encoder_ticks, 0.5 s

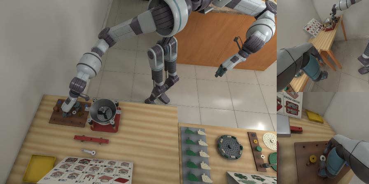R joints -39 18 70 100 30 -61 40, -66 -894 18, 1 -1 -100, 0 -100 1, 19, tips 24 31 133, 25 86 135, 9 54 92. L joints 76 52 -75 133 85 -59 -15, 414 23 226, -2 -2 -100, 2 100 -2, 23, tips 21 -28 153, 22 -88 154, 9 -54 93. Torso joints 546. Base. Camera 552 -855 1113, -36 34 -87, 64 77 3
1604,2256,2845,3183,2391,1356,2506,19,24,31,133,25,86,135,9,54,92,2917,2637,1191,3559,3015,1371,1878,23,21,-28,153,22,-88,154,9,-54,93,546,0,0,2048

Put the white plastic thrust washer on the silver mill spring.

1606,2257,2843,3177,2395,1358,2503,19,24,30,133,26,86,135,9,54,92,2917,2637,1191,3559,3015,1371,1878,23,21,-28,153,22,-89,154,9,-54,93,546,0,0,2048
